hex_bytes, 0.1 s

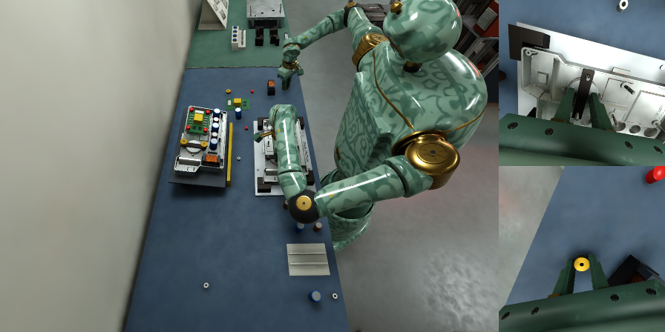R 183 803 1025, 0 100 0, -70 0 -71, 24. L 99 742 532, -1 100 0, -1 0 100, 27. Base. Camera 819, -1 84 55, 100 1 0

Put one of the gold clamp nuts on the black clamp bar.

800800800800800800DFA800800800800800800B59800800800
